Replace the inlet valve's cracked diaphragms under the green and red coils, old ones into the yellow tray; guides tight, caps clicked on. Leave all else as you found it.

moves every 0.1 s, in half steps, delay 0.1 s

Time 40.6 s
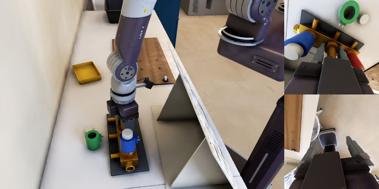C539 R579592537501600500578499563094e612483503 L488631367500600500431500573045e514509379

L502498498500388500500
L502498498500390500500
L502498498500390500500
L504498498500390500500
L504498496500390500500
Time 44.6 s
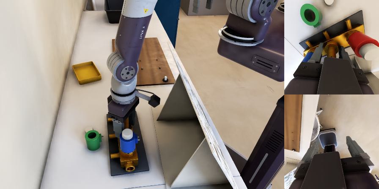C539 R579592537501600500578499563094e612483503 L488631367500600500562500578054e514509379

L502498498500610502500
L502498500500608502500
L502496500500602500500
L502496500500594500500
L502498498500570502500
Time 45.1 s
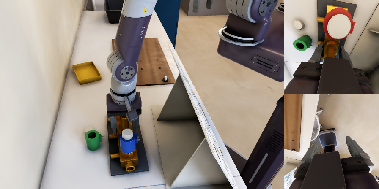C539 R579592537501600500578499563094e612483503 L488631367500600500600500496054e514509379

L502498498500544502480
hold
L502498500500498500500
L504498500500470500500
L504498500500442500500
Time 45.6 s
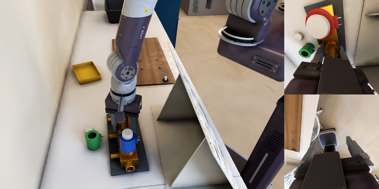C539 R579592537501600500578499563094e612483503 L488631367500600500600500490045e515509379

L504498500500416500500
L504498500500398500500
L504498500500392500500
L502498500500390500500
L502498500502390500500
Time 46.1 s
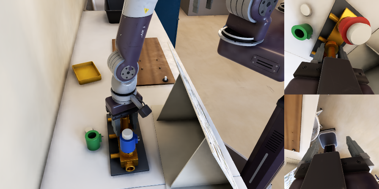C539 R579592537501600500578499563094e612483503 L488631367500600500575501567045e515509379

L502498500502390500500
L502498500500388500500
L502498500500388498500
L502498500502390500500
L500498498502390500500
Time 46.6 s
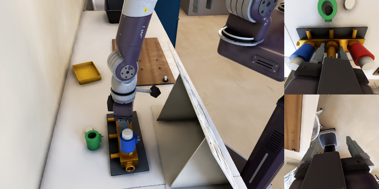C539 R579592537501600500578499563094e612483503 L488631367500600499484501599045e514509380

L500498498500390500500
L500498498500390500500
L502498498500390502500
L502498496500390500500
L502498496500390500500
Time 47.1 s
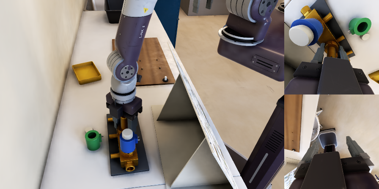C539 R579592537501600500578499563094e612483503 L488631367500600500408500540045e514509379

L502498496500390500500
L502498496498390500500
L502496496498390500500
L504496496500390500500
L504496496500392500500
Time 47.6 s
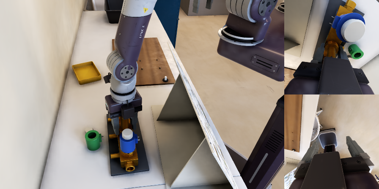C539 R579592537501600500578499563094e612483503 L487631367500600500417500445045e515509379

L504494496500398498500
L504494496500410498500
L506494497500432498500
L506492497500456500500
L504494498498478500500
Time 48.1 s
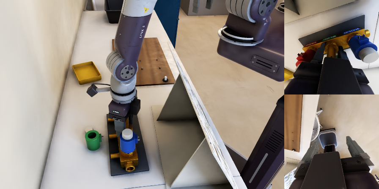C539 R579592537501600500578499563094e612483503 L487630367500600501473501404045e515509379

hold
hold
hold
L504482498
L506462499500506500500
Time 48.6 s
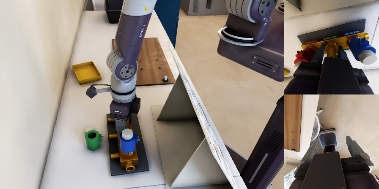C539 R579592537501600500578499563094e612483503 L488628367500600500475500403045e515508380

L506442499500520500500
L502432500500540500500
L498426504500566500500
L493428509500588500500
L480440520502602498500
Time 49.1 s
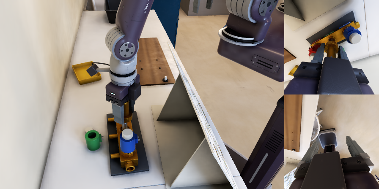C539 R579592537501600500578499563094e612483503 L487612367499600499436499423045e521495383

L466454530502606498500
L453474541500608500500
L449490544500608502500
L450506547502608500500
L449512544502608500500
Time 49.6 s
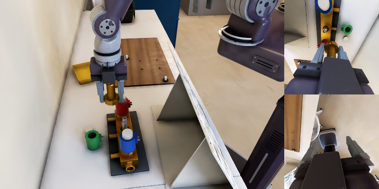C539 R579592537501600500578499563094e612483503 L475607377501600499401501510045e517495391

L453524543502608502500
L457534539502608502500
L462544534502606502500
L466550528500602502500
L475558523500586502500
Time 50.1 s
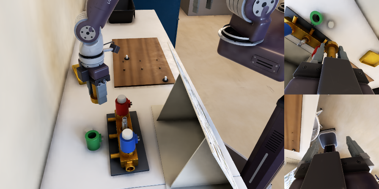C539 R579592537501600500578499563094e612483503 L464617387501600500452501588045e508507396

L482564518500564502500
L488570513502538502500
L493572509502518502500
L496568504500506502500
L500558502
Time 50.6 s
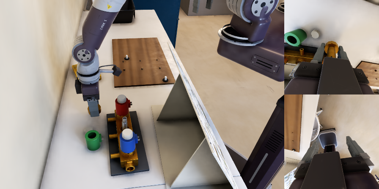C539 R579592537501600500578499563094e612483503 L460636391501600500484500599045e502522397

L502540500
L504524498
L502508498
hold
hold
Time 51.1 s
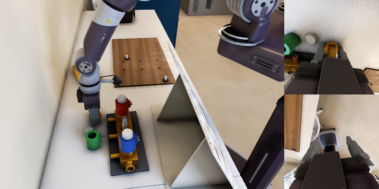C539 R579592537501600500578499563094e612483503 L460642391500600500483500599045e501528397

hold
L502502500500500500514
L502502500500500500509
hold
L502496498
L504486498
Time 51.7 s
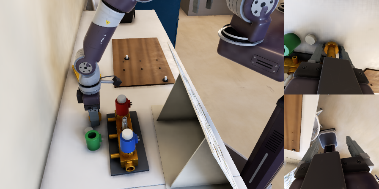C539 R579592537501600500578499563094e612483503 L460642391501600500483501599054e501528397

L504468500
L504442500
L504416498
L513400491500500500488
L524394481
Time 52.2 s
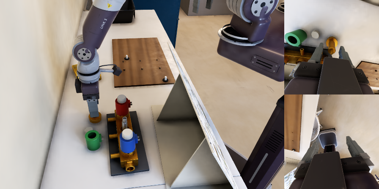C539 R579592537501600500578499563094e612483503 L461624390499600499483501599042e505514397

L542404467502500500476
L560422451
L574450438500500498500
L585474431
L580490433
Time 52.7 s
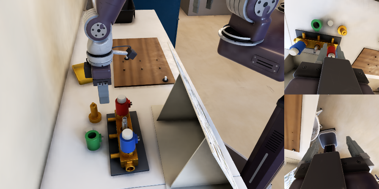C539 R579592537501600500578499563094e612483503 L476609377499600500483500599030e517496390

L571496442
L555498456
L537498472
L520498484
L511498493
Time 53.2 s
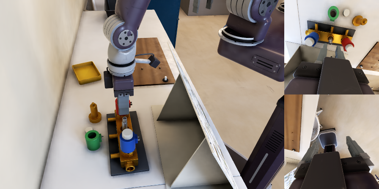C539 R579592537501600500578499563094e612483503 L487609367499600500483500599030e523493383

hold
hold
hold
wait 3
L502520500
L502544498
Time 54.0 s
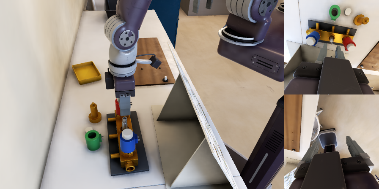C539 R579592537501600500578499563094e612483503 L488609367500600500483500599030e523494383

L502566498
L502572498
L502560500
L502538500
L502516500
